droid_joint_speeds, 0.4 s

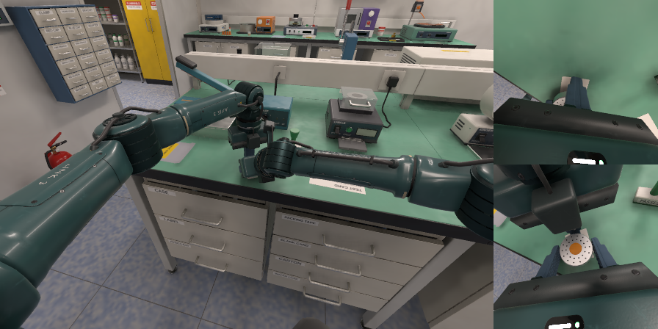R joints 86 5 -101 79 45 -48 -116, 584 128 881, 63 40 -66, 53 -85 -1, 59. L joints 84 14 -83 44 -97 89 64, 623 150 864, 0 -2 -100, 57 -82 2, 0. Torso joints 326. Head 15 38. Camera 111 22 1267, 76 20 -61, 26 -97 0

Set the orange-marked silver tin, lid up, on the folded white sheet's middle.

[-0.05, 0.00, -0.03, -0.04, -0.05, 0.05, 0.01, 0.52, 0.00, 0.00, 0.00, 0.00, 0.00, 0.00, 0.00, 1.00, 0.000, 0.00, 0.00]
